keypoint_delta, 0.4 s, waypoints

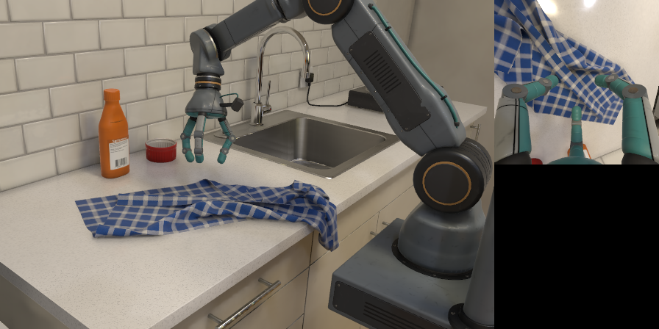R -78 380 1026, -1 93 -36, -93 -14 -34, 64, tips 0 -40 146, 35 20 147, -35 20 146. Camera 1412, 2 36 93, 100 -5 0

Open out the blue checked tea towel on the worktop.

R359546474500507535503505508t500500500i500500500m500500500
